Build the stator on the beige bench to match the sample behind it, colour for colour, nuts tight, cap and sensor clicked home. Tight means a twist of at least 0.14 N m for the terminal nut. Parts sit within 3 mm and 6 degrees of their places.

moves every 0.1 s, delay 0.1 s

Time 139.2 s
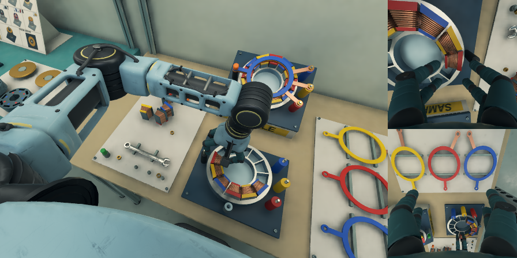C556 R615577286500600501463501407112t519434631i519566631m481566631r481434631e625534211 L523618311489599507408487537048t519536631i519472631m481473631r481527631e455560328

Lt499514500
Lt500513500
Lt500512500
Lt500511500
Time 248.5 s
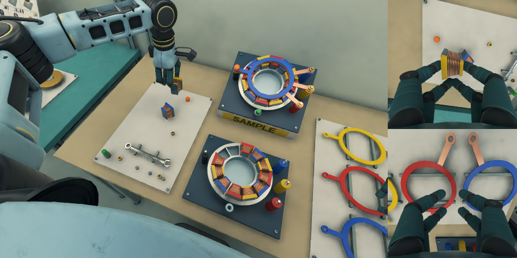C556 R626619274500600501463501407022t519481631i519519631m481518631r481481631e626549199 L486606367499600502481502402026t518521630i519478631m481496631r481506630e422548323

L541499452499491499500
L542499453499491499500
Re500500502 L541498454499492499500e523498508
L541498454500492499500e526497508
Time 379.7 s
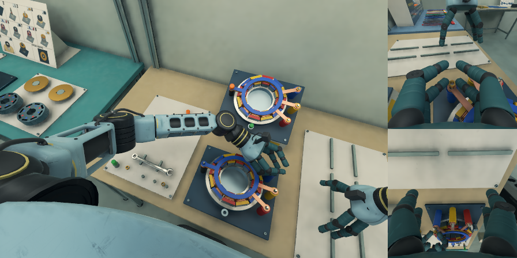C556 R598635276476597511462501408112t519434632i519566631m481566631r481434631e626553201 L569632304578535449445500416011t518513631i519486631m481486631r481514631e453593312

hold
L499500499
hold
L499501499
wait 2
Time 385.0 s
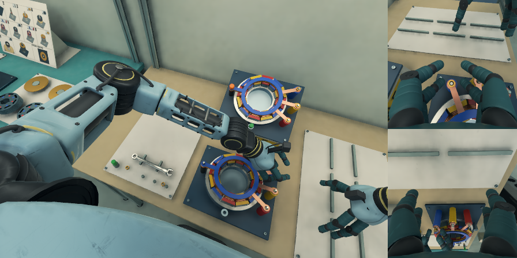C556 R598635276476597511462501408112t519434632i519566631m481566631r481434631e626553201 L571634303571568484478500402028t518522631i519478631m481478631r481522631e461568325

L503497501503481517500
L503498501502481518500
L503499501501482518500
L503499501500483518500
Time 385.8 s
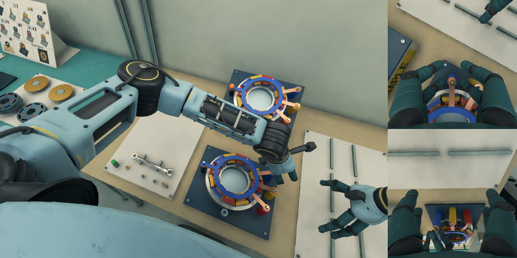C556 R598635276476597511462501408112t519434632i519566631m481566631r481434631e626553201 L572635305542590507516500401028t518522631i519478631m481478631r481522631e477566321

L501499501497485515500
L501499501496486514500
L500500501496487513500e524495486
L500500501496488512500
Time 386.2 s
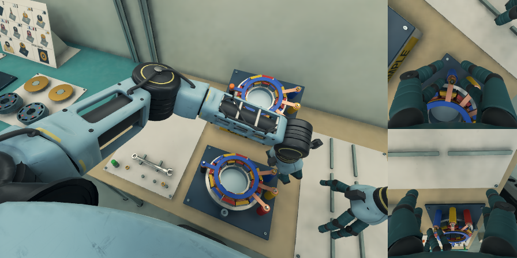C556 R598635276476597511462501408112t519434632i519566631m481566631r481434631e626553201 L572635306525596509531500405028t518522631i519478631m481478631r481522631e485565317

L499500501496489511500
L499500501496490509500
L499500500497492507500
hold
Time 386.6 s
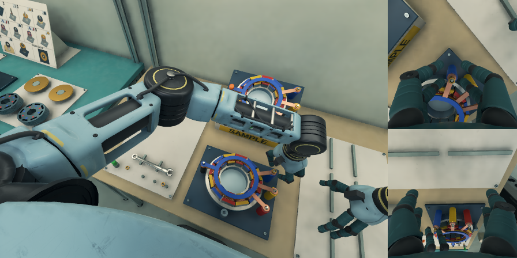C556 R598635276476597511462501408112t519434632i519566631m481566631r481434631e625553201 L572636306513599506542500409028t518522631i519478631m481478631r481522631e490565313

hold
hold
hold
hold
L498501500500501500500t500498500i500504499m500504499r500496499
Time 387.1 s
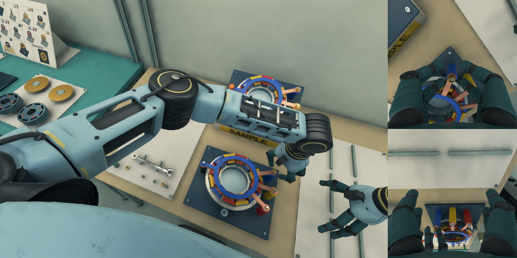C556 R598635276476597511462501408112t519434632i519566631m481566631r481434631e626553201 L572636306510599506545501411028t518522631i519478631m481478631r481522631e491565312

L498502500t500493498i500511497m500511497r500489497
L497504500500502500500t500496499i500507498m500507498r500493498
L497504500500502500500t500489496i500516494m500517494r500483494
L497505499500502500500t500498500i500502500m500503500r500497500
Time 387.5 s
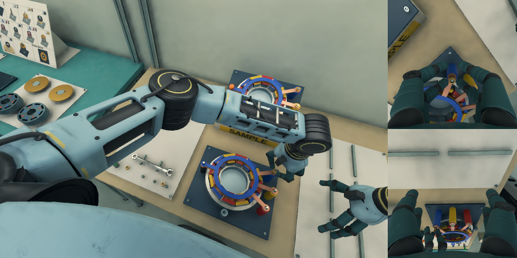C556 R598635276476597511462501408112t519434632i519566631m481566631r481434631e625553201 L572637306510599506544501410016t518517630i519485629m481486629r481515629e491565312

L497505499500502500500t500493498i500511497m500511496r500489496
Lt500506503i500491504m500489504r500510504
Lt500505502m500488504r500512504
Lm500485505r500514505
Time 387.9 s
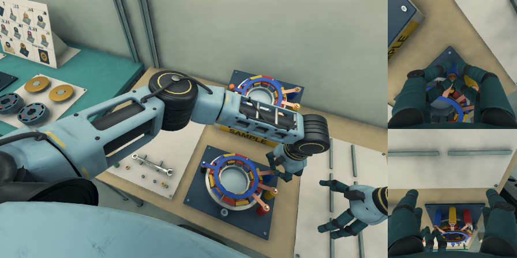C556 R598635276476597511462501408112t519434632i519566631m481566631r481434631e626553202 L572638307510599505542501409013t518516630i519487630m481486630r481514630e491566312

Lr500511504
Lm500499500r500501500
Lm500503499r500497499
hold
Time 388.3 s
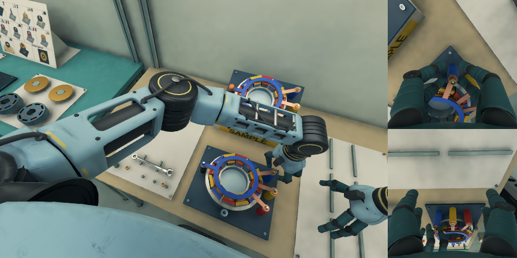C556 R598635276476597511462501408112t519434632i519566631m481566631r481434631e625553201 L571639306510599505542501409019t518518631i519482631m481479632r481521632e491566312

hold
Lt500496501i500505500m500506500r500494500
L499500499t500496500
Lt500495500m500505500r500495500
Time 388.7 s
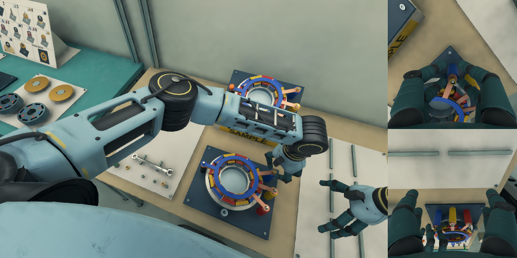C556 R598635276476597511462501408112t519434632i519566631m481566631r481434631e626553201 L571639306510599505542501409014t518515631i519485631m481484631r481516631e491566312

Lt500492497i500512495m500512495r500487495
Lt500484493i500524488m500524488r500475488
Lt500501501i500499501m500501500r500499500
hold
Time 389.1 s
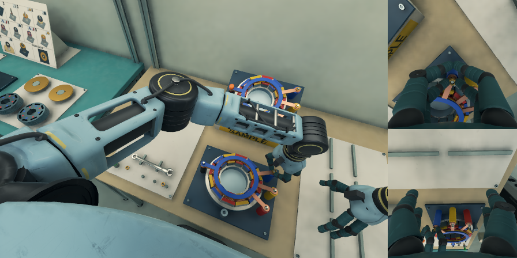C556 R598635276476597511462501408112t519434632i519566631m481566631r481434631e625553201 L571639306510599505542501409000t518507629i519495628m481488630r481512631e491566312

Lt500505502m500499501
L499499499500504500500
L500499498500512500500i500498500m500501500
L500499497500519500500
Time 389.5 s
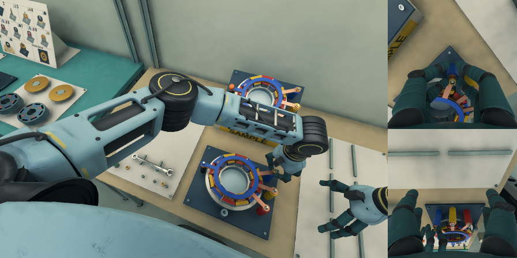C556 R598635276476597511462501408112t519434632i519566631m481566631r481434631e626553201 L572639306510599505538501408009t518512631i519488631m481486631r481514632e491566312

L500500496500524500500
L499500496500526500500r500498499
L498500495500526500500m500502499
L498499495500526499500
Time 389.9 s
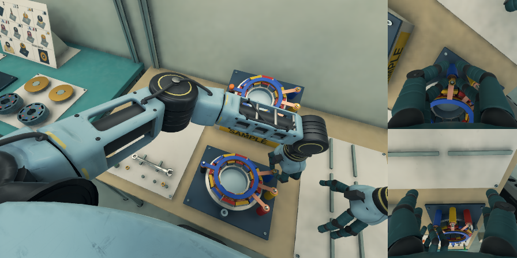C556 R598635276476597511462501408112t519434632i519566631m481566631r481434631e626553201 L572639305511599502517501401009t518512631i519487631m481486632r481514631e491566312

L498499495500526499500r500497499
L499499495500527499500m500503499e502497500
L499499496500527500500
L499499496500527500500m500504499
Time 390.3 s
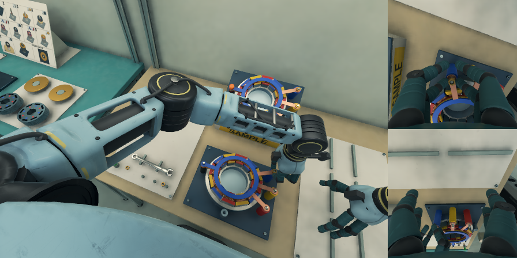C556 R598635276476597511462501408112t519434632i519566631m481566631r481434631e626553201 L572639303512599499484501401009t518512631i519487631m481486631r481513631e491566312

L498499495500526500500
L498499495500526500500m500504499r500497499
L497499495500526500500
L497499496500526500500m500505499
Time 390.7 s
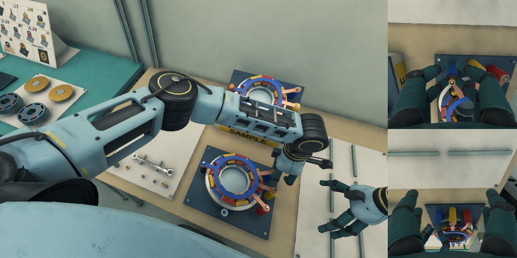C556 R598635276476597511462501408112t519434632i519566631m481566631r481434631e626553201 L572638302511599496457501410009t518512631i519487631m481486632r481513631e491566312

L497500495500526500500
L497500495500526500500r500496499
L496499495500526500500m500505498
L496499496500526500500
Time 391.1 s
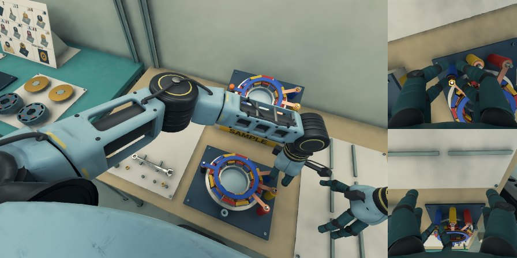C556 R598635276476597511462501408112t519434632i519566631m481566631r481434631e626553201 L571639301509599493434501425009t518512631i519487631m481486632r481513631e491566312

L496499496500526500500
L495499496500527500500m500506498e503498498
L495499496500527500500e503497498
L495500497500522500500
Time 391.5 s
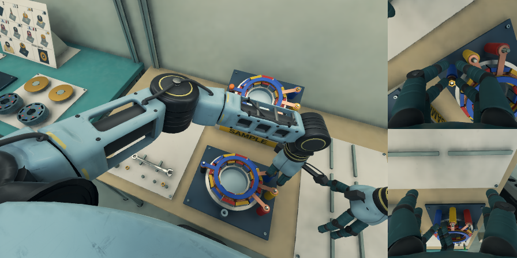C556 R598635276476597511462501408112t519434632i519566631m481566631r481434631e625553201 L570639300507599491415501447009t518512631i519487631m481486632r481513631e491566311

L496500499500514500500m500506497
Lr500496498
hold
hold
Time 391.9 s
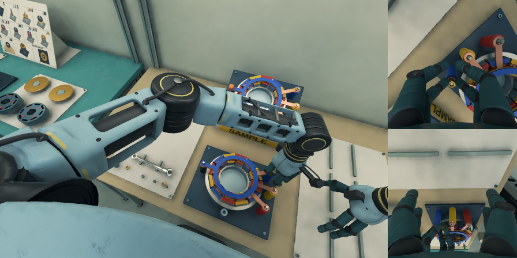C556 R598635276476597511462501408112t519434632i519566631m481566631r481434631e625553202 L570639299505599490409501458009t518512631i519487631m481487631r481513631e492566312

Lm500507497
Lm500507498
L497499501500504500500
L496499501501511500500
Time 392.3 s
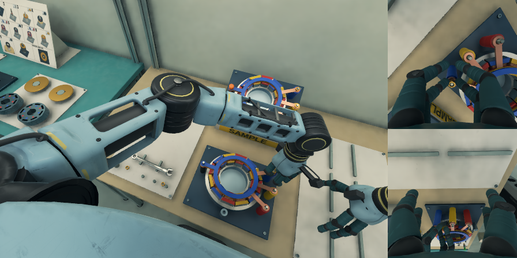C556 R597635276476597511462501408112t519434632i519566631m481566631r481434631e625553202 L570639299505599490409501458009t518512631i519487631m481487631r481513631e492566311

L495499501502518500500
L494499502502523500500
L493499503502525501500
L493499505502525501500r500495498
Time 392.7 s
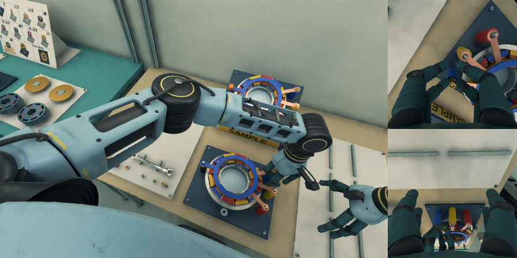C556 R597635276476597511462501408112t519434632i519566631m481566631r481434631e625553202 L569639299504599489403501476009t518512631i519487631m481488631r481513631e492566312

L493500506502524500500
L494500507502524500500
L494500508502524500500r500495498
L494500509502524500500m500502499
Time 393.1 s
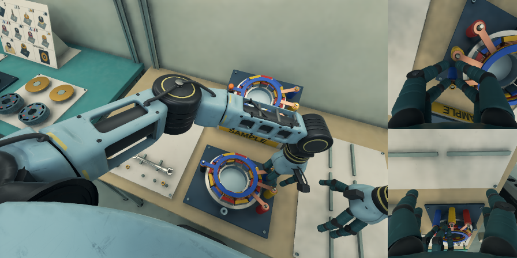C556 R598635277476597511462501408112t519434632i519566631m481566631r481434631e626553204 L568639299500599489400501505009t518512631i519487631m481491630r481512631e493566312

L495499510502524500500e503494500
L495500507501524500500m500501499r500497499
L495499504501523500500m500503499
L495500503502523500500r500496499
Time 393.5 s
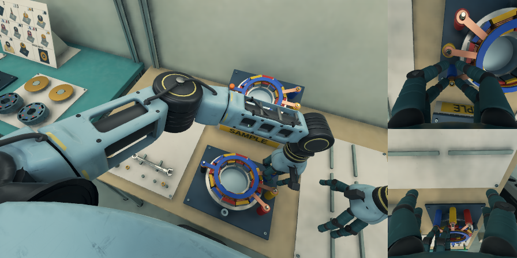C556 R598635276476597511462501408112t519434632i519566631m481566631r481434631e626553202 L566638299498600491405501531009t518512631i519487631m481486631r481513631e493564311

L496500502502523500500
L496500502501524500500r500496499
L496500502501520500500m500506498
Lr500496499
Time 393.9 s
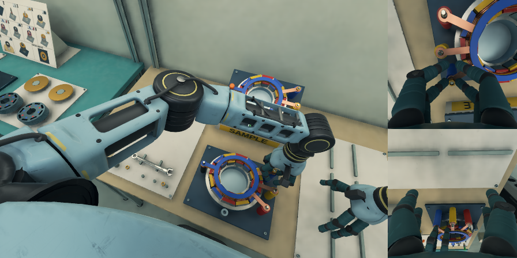C556 R598635276476597511462501408112t519434632i519566631m481566631r481434631e626553201 L565638300496600493415500553009t518512631i519487631m481486631r481513631e493564311

hold
L498500500500502500500
hold
hold
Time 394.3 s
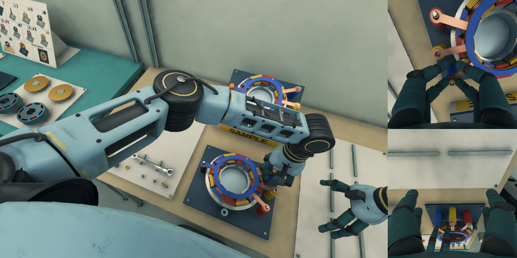C556 R598635276476597511462501408112t519434632i519566631m481566631r481434631e626553201 L565638300495600493418500558009t518512631i519487631m481487631r481513631e493564311

hold
L498500500500508500500m500506498
L497499501500516499500
L496500502500523499500
L495500503500525500500
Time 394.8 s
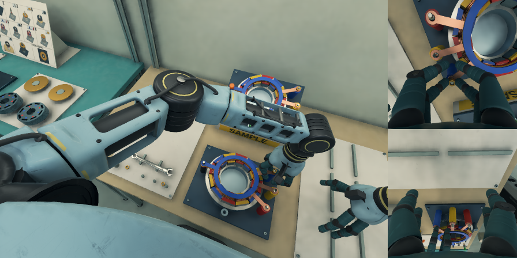C556 R598635276476597511462501408112t519434632i519566631m481566631r481434631e626553201 L565638301495600494426501568009t518512631i519487631m481487631r481513631e493564311

L495500503500526500500m500507499r500496499e502496499
L495499503500526500500
L496499503500527500500
L496500504500527500500
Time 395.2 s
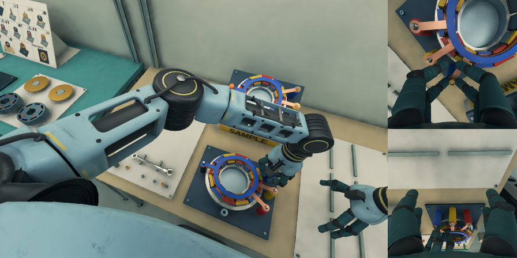C556 R598635276476597511462501408112t519434632i519566631m481566631r481434631e625553201 L563639302494600495448501586009t518512631i519487631m481487632r481513631e493563311

L497500504500527500500r500496499
L497500504500526500500
L497500504500526500500m500507497
L498500504500526500500
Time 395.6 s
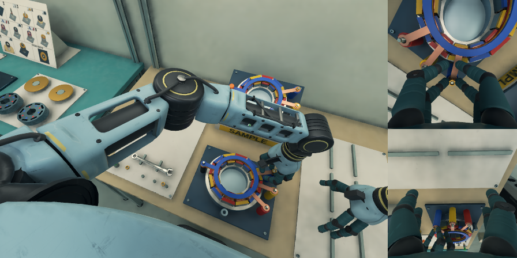C556 R598635276476597511462501408112t519434632i519566631m481566631r481434631e626553201 L563639303493600497475501597009t518512631i519487631m481487632r481513632e493563311

L498500504501526500500
L498500504501526500500
L498500504501527500500
L498500504500527500500m500507497e503496499
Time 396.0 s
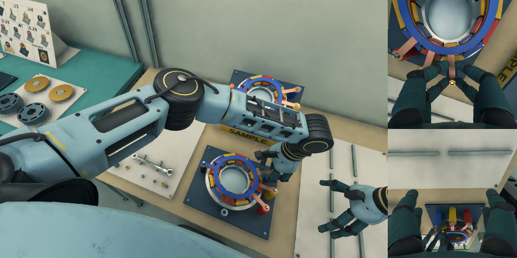C556 R598635276476597511462501408112t519434632i519566631m481566631r481434631e626553201 L563639304492600499500501600009t518512631i519487631m481487632r481513632e494563311

L499500504500527500500r500496498
L499500504500526500500
L499500504500526500500
L499499503500526500500
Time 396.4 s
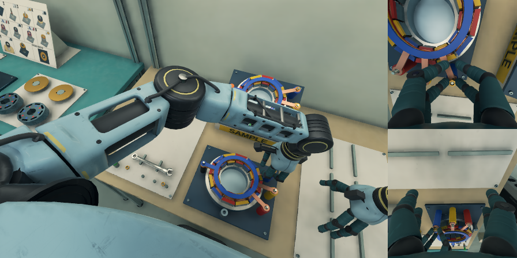C556 R598635276476597511462501408112t519434632i519566631m481566631r481434631e625553201 L563639306492600502532501595009t518512631i519487631m481488631r481513631e494562311

L500499503500526500500m500506497
L500500503500526500500
L500500503500527500500r500495498
L500500503500527500500
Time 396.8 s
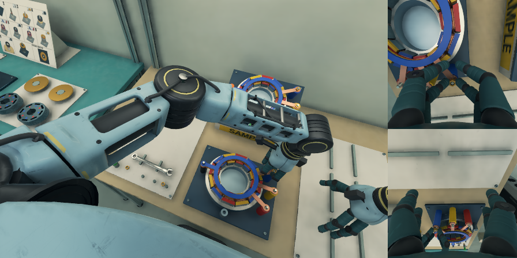C556 R598635276476597511462501408112t519434632i519566631m481566631r481434631e625553201 L563639307493600504557501582009t518512631i519487631m481488631r481513631e494562311

L501499502500527500500
L501499502500526499500
L501499502500526499500e502496500
L501499502500526499500r500494498
